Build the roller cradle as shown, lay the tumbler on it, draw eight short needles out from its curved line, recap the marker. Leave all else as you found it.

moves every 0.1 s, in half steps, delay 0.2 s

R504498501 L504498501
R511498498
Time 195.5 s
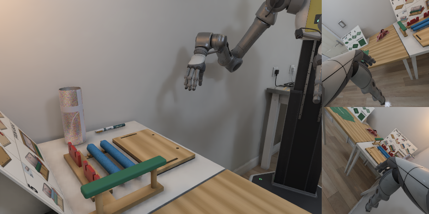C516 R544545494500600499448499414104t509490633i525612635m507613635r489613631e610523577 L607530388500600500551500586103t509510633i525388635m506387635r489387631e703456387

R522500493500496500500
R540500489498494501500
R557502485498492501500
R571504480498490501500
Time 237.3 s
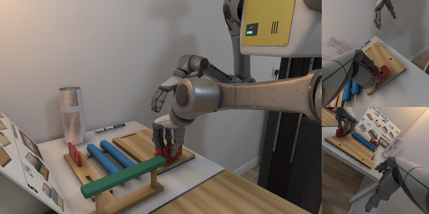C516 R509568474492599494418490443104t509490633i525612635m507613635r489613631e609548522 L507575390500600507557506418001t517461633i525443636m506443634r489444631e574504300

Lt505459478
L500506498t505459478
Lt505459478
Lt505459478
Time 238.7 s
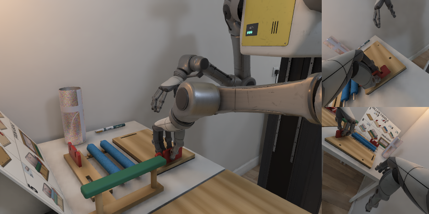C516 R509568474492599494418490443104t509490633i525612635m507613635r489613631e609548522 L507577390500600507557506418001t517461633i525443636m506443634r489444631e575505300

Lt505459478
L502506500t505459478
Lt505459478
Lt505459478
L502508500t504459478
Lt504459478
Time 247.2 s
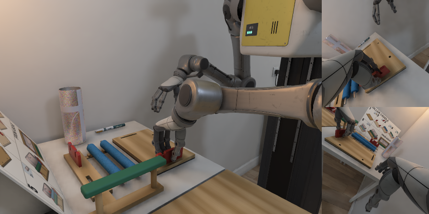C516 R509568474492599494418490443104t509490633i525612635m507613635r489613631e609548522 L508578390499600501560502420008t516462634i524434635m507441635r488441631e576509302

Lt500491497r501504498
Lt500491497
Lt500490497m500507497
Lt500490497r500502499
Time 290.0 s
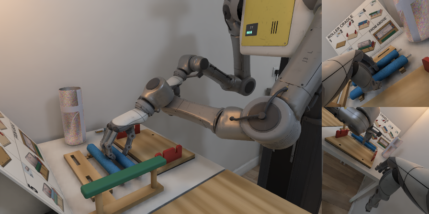C516 R509568474492599494418490443104t509490633i525612635m507613635r489613631e609548522 L467580396484598488579520557033t514474634i525425635m506425635r489424631e562541359

L500498498
L500498498m501498500
hold
hold
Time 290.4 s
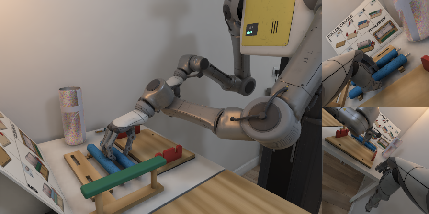C516 R509568475492599494418490443104t509490633i525612635m507613635r489613631e609548522 L467581396484598488579520557033t514474634i525425635m506425635r489424631e562541360

Lm500498501
Lm500498501
Lm500499501
L504500499
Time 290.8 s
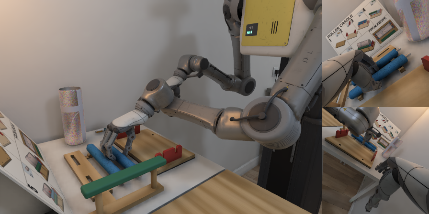C516 R509568474492599494418490443104t509490633i525612635m507613635r489613631e609548522 L467581396484598488579520558033t514474634i525425635m507425635r489424631e562541359

Lt500499500m500500501
L504500499t500497500i500501500m500501500r500502500
L504500499t501492498i500504499m500502499r500503500
L504502499t501487497i500507499m500504499r500502500
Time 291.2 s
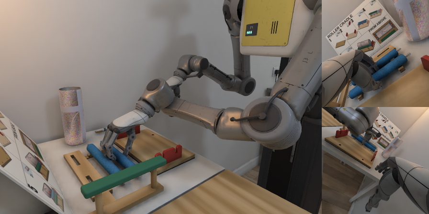C516 R509568474492599494418490443104t509490633i525612635m507613635r489613631e609548522 L467581396484598488579520557033t514474634i525425635m507425635r489424631e563542359

Lt501482495i499510498m500506498
Lt501484496i499509498r500504500
Lt501486497r500505500
Lt500490497i499507498m499503499r500505500
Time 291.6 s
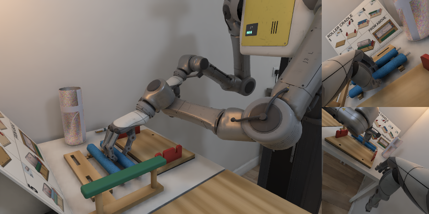C516 R509568474492599494418490443104t509490633i525612635m507613635r489613631e609548522 L468581396484598488579520557023t516467633i525428635m507428635r489426631e563542359

Lt500494499i500505499m499502500r500501500
Lt499497499i500503499m500501500r500501500
Lt499497499
Lt500488497i499508498m500503499r500502499
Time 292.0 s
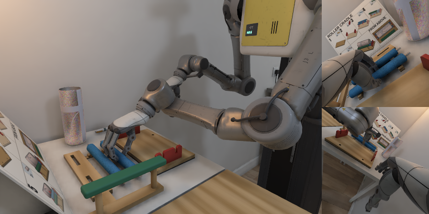C516 R509568475492599494418490443104t509490633i525612635m507613635r489613631e609548522 L468581397484598488579520557023t516468633i524428635m506428635r489430631e563542359

Lt502478493i499513497m500506498r500503499
Lt502475491i499514496m500507498r500503499
Lt502475491i498515496m500508498
Lt502475491
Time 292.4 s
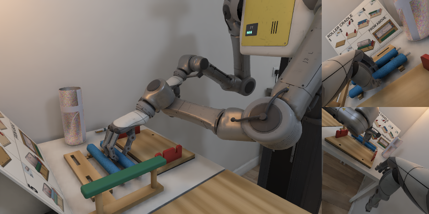C516 R509568474492599494418490443104t509490633i525612635m507613635r489613631e609548522 L468581396484598488579520557022t516467633i525429635m507428635r489430631e563542359

Lt502475491i498516495
Lt502475491
Lt502475491
Lt502475491i499515495
Lt502475491
Lt502475491
Lt502475491
Lt501475491
Lt501475491
Lt501475491
Lt501475491
L502498500t501475491
L502494500t501475491
L502492499t501475491
L502484499t501475491
